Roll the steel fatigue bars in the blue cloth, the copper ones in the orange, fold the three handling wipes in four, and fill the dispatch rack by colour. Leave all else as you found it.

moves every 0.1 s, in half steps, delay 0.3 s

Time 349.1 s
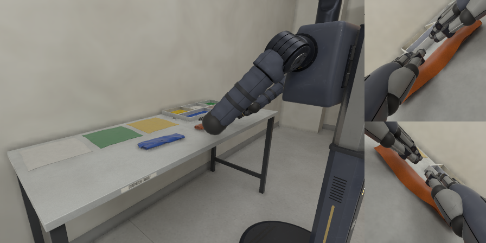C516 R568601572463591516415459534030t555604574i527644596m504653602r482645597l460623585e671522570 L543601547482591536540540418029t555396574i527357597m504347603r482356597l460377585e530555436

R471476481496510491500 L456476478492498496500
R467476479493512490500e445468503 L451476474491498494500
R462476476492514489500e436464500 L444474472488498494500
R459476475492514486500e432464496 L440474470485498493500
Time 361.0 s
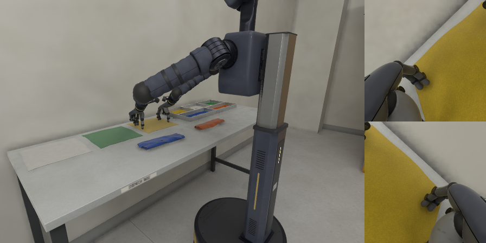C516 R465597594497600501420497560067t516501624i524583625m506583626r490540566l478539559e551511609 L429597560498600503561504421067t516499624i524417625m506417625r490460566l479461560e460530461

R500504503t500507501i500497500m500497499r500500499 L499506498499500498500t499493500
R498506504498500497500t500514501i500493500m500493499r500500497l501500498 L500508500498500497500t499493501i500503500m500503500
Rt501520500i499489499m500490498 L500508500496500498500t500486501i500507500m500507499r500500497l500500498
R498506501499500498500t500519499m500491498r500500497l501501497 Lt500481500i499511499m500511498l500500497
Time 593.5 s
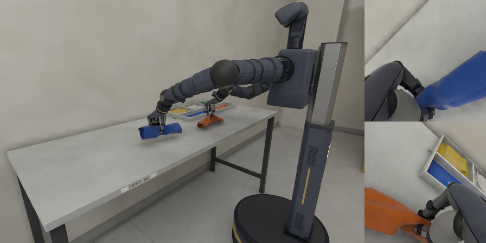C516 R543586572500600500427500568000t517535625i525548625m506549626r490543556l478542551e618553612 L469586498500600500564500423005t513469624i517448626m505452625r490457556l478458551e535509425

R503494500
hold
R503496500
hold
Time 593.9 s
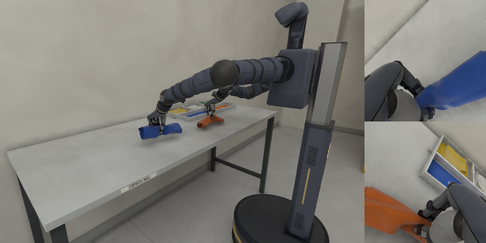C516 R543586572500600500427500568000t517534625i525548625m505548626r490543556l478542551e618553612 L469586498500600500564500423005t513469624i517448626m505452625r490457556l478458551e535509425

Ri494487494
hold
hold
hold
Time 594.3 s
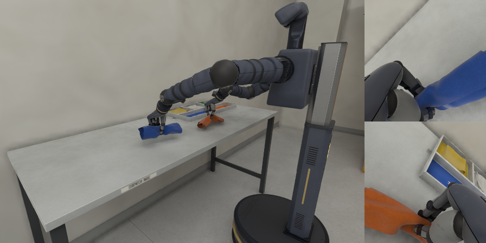C516 R544586572500600500427500568000t517534625i525548625m505548626r490543556l478542551e618553612 L469586498500600500564500423005t513469624i517448626m505452625r490457556l478458551e535509425

hold
hold
hold
hold
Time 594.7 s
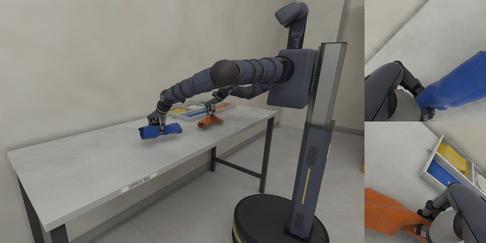C516 R544586572500600500427500568000t518534625i527548625m505548626r490543556l478542551e618553612 L469586498500600500564500423005t513469624i517448626m505452625r490457556l478458551e535509425

hold
hold
hold
hold
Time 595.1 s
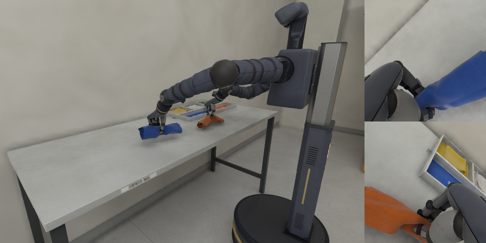C516 R544586572500600500427500568000t518534625i527548625m505547625r490543556l478542551e618553612 L469586498500600500564500423005t513469624i517448626m505452625r490457556l478458551e535509425

hold
hold
hold
hold
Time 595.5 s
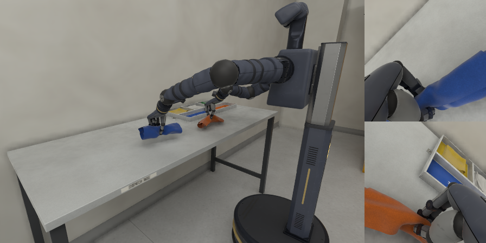C516 R544586572500600500427500568000t518534625i527548625m505547625r490543556l478542551e618553612 L469586498500600500564500423005t513469624i517448626m505452625r490457556l478458551e535509425

hold
hold
hold
hold
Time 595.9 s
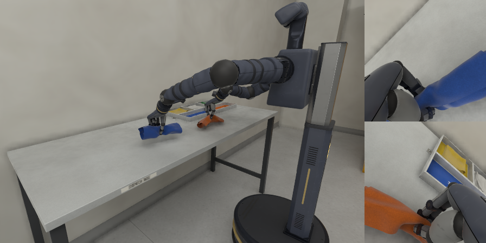C516 R544586572500600500427500568000t518534625i527548625m505547625r490543556l478542551e618553612 L469586498500600500564500423005t513469624i517448626m505452625r490457556l478458551e535509425

hold
hold
hold
hold
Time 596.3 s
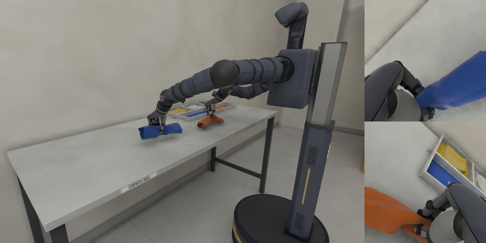C516 R544586572500600500427500568000t518534625i527548625m505547625r490543556l478542551e618553612 L469586498500600500564500423005t513469624i517448626m505452625r490457556l478458551e535509425

hold
hold
hold
hold
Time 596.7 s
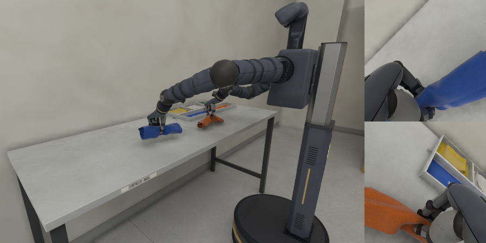C516 R544586572500600500427500568000t518534625i527548625m505547625r490543556l478542551e618553612 L469586498500600500564500423005t513469624i517448626m505452625r490457556l478458551e535509425

hold
hold
hold
hold
hold
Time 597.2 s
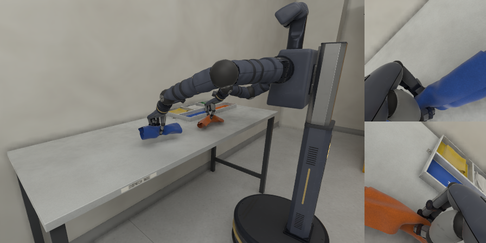C516 R544586572500600500427500568000t518534625i527548625m505547625r490543556l478542551e618553612 L469586498500600500564500423005t513469624i517448626m505452625r490457556l478458551e535509425

hold
hold
hold
hold
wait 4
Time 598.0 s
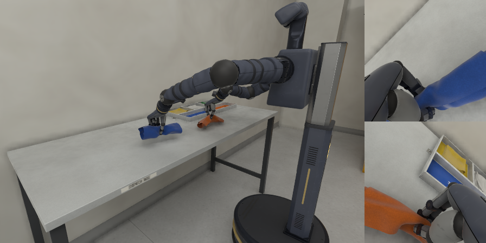C516 R544586572500600500427500568000t518534625i527548625m505547625r490543556l478542551e618553612 L469586498500600500564500423005t513469624i517448626m505452625r490457556l478458551e535509425

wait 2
R503492500 L503492500
R501488502 L502488503
R501484502 L502486506500498500500
R501482502 L503484508
R501482502 L503484508
R501482502 L505484506500498500500
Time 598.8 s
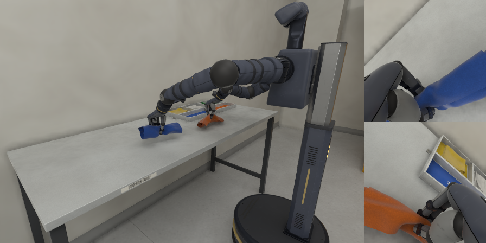C516 R544586572500600500427500568000t518534625i527548625m505547625r490543556l478542551e618553612 L469585499500600500564500423005t513469624i517448626m505452625r490457556l478458551e535509425

R503484500 L504486505
R503486500 L502486503
hold
hold
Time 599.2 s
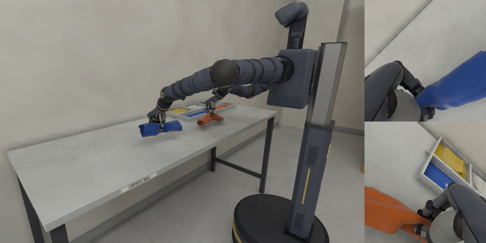C516 R543583572500600500427500568000t518534625i527548625m505547625r490543556l478542551e617552612 L469583500500600500565500424005t513469624i517448626m505452625r490457556l478458551e535509425

hold
L503496500
hold
hold
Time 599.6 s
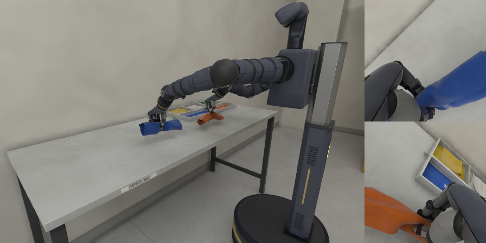C516 R544581572500600500427500568000t518534625i527548625m505547625r490543556l478542551e617552612 L469582501500600500566500425005t513469624i517448626m505452625r490457556l478458551e535508425

hold
hold
hold
hold
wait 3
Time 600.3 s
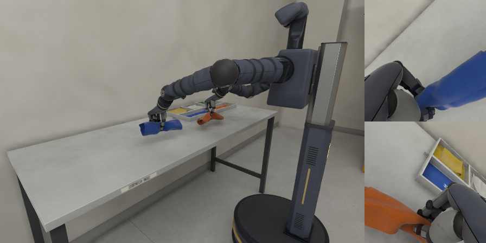C516 R544581572500600500427500568000t518534625i527548625m505547625r490543556l478542551e617552612 L470582501500600500566500425005t513469624i517448626m505452625r490457556l478458551e535508425

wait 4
R510494510 L507494512
R518494521e515494521 L512494526500498500500
R523494528e522494526 L515494534
R524492529e523496525 L516494535500498500500
R528494531e526498525 L516494535500496500500
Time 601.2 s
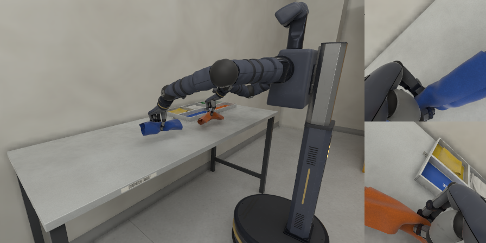C516 R545581574500600500427500568000t518534625i527548625m505547625r490543556l478542551e618552613 L470582502500600500566500425005t513469624i517448626m505452625r490457556l478458551e535508425

R528494531 L519494539
R531494535 L520492540500498500500e487490522
R532492536 L519494543500498500500
R534494539 L520494545500496500500
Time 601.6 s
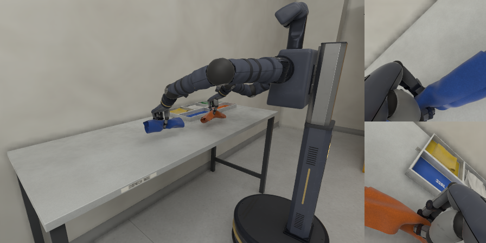C516 R550581580500600500427500568000t518534625i527548625m505547625r490543556l478542551e623551619 L473581510500600500567500426005t513469624i517448626m505452625r490457556l478458551e533508428

R534494539 L522496546
R533492538 L522494546500498500500
R533492538 L522494546500498500500
R533494541e543488528 L523494548500496500500
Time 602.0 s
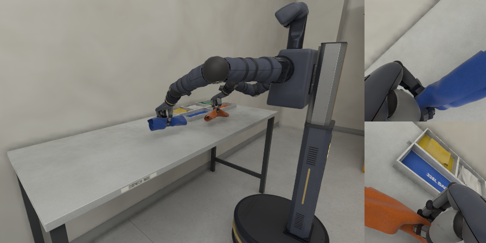C516 R557580588500600500427500568000t518534625i527548625m505547625r490543556l478542551e631551625 L477581519500600500569500428005t513469624i517448626m505452625r490457556l478458551e529506433

R533492541e543486528 L522494551
R533490541e543486525 L522494551500498500500
R534492542e547486523 L521494549500498500500
R534492542e547484520 L522494551500498500500
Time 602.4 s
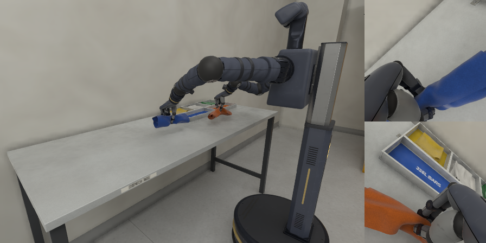C516 R563579597500600500427500568000t518534625i527548625m505547625r490543556l478542551e641550631 L482581530500600499571500429005t513469624i517448626m505452625r490457556l478458551e525506440

R532490543 L525494554500498500500
R532490546 L527494557500496500500e484492549
R533490548 L528494561e484490556
R534488549 L529494566500498500500
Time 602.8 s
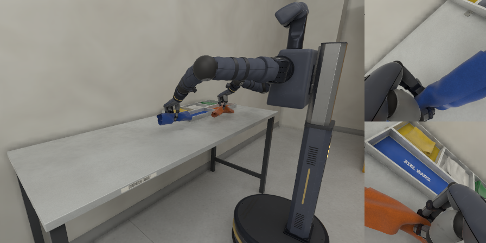C516 R570578606500600500427500568000t518534625i527548625m505547625r490543556l478542551e651547636 L486580541500600499572500430005t513469624i517448626m505452625r490457556l478458551e522505449

R534488552 L530494567502498499500
R532488553 L531494569502496499500
R532488553 L531496569
R530486555e553472508 L531494569501498502500e492498570
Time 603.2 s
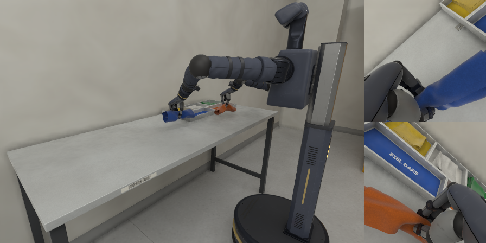C516 R577577617500600500427500568000t518534625i526548625m505547625r490543556l478542551e663543640 L492580555500600499573499432005t513469624i517448626m505452625r490457556l478458551e518504461

R530486555e552470506 L532494566e497496570
R529486553e548470504 L530492567500498500500e501498569
R528488551e544472502 L532494566500496500500e504502569
R525488551e540476500 L530494565e507502567
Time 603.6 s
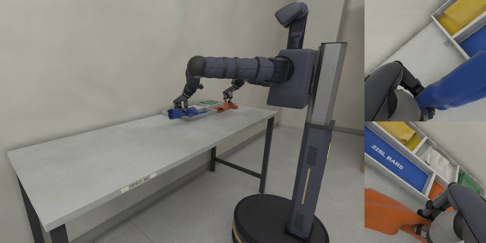C516 R583575629500600500427500568000t518534625i527548625m505547625r490543556l478542551e676538642 L498580570500600500574500433004t513469624i517448626m505452625r490457556l478458551e516505475

R524490552e536478498 L528496561e513504565
R521490549e529480499 L526496558500498500500e512504560
R518490544e526486498 L526494555e512504556
R513492540e519490499 L525494551e511504552
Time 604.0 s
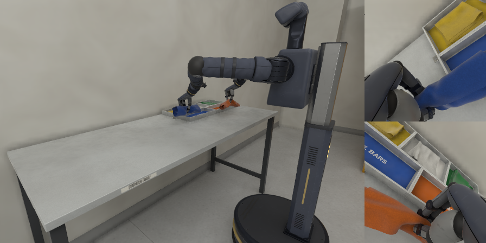C516 R589573641500600500427500568000t518534625i527548625m505547625r490543556l478542551e685532643 L505579585500600499576500435004t513469624i517448626m505452625r490457556l478458551e517505490

R509494538e512488499 L524494547502498499500e518504549
R505494536e506488501 L522496543e518504544
R502496536 L521496539e516504545
R499498536 L522496536501498502500
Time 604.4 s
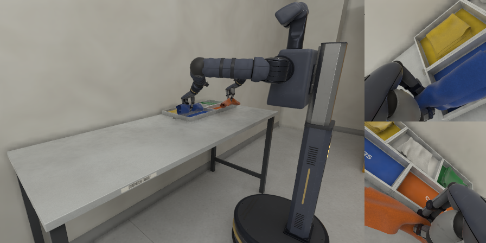C516 R592572651500600500427500568000t518534625i527548625m505547625r490543556l478542551e691529642 L510579597500600499576499435004t513469624i517448626m505452625r490457556l478458551e520506503

R496496538 L522496536
R494496539 L522498536
R493496540 L521498535
R491496542 L521496535
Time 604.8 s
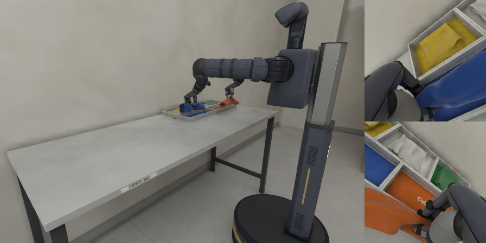C516 R592572659500600500427500568000t518534625i527548625m505547625r490543556l478542551e692528642 L515579606500600500577500437004t513469624i517448626m505452625r490457556l478458551e524507512

R488496541 L521496535
R487496540 L519498533500498500500
R486496538 L519500529e521498532
R486496538 L517498527
